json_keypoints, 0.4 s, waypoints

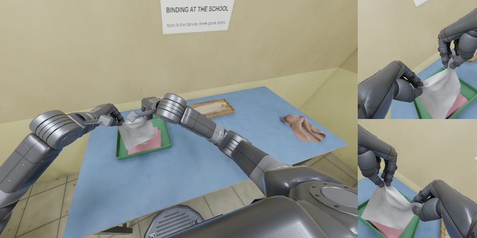R 465 11 296, 25 25 -93, 94 19 30, 0, tips 14 40 123, 23 52 126, 5 56 124, -12 57 121, -27 50 110. L 466 119 297, 24 -26 -93, -93 20 -30, 1, tips 13 -39 124, 21 -52 126, 4 -57 124, -12 -59 121, -27 -49 109. Base. Camera 69 -21 673, 66 -19 -72, -27 -96 0
{"right": {"points": [434.6, -19.5, 407.7, 455.5, 8.9, 292.5, 474.2, 12.6, 298.6], "thumb": [13.6, 40.1, 123.5], "index": [22.8, 52.2, 126.2], "middle": [4.5, 56.2, 123.5], "ring": [-11.9, 57.4, 120.7], "little": [-27.3, 50.5, 109.5]}, "left": {"points": [436.2, 150.4, 408.7, 455.8, 121.2, 293.5, 475.4, 117.0, 299.8], "thumb": [12.7, -38.7, 124.2], "index": [20.8, -52.0, 126.1], "middle": [4.5, -57.4, 124.1], "ring": [-12.4, -58.6, 120.9], "little": [-27.2, -49.3, 109.3]}, "base": [0.0, 0.0, 0.000]}

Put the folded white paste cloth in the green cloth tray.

{"right": {"points": [432.7, -19.4, 408.0, 453.2, 8.9, 292.8, 471.9, 12.6, 298.8], "thumb": [16.9, 54.6, 117.5], "index": [20.1, 38.8, 120.7], "middle": [4.5, 55.2, 123.1], "ring": [-11.9, 57.2, 120.6], "little": [-27.2, 50.8, 109.6]}, "left": {"points": [434.0, 149.9, 409.9, 454.4, 121.6, 294.6, 473.1, 117.8, 300.6], "thumb": [17.1, -55.9, 118.1], "index": [20.3, -37.7, 120.1], "middle": [4.6, -55.7, 123.2], "ring": [-12.4, -59.0, 120.9], "little": [-27.1, -49.3, 109.3]}, "base": [0.1, 0.1, 0.000]}
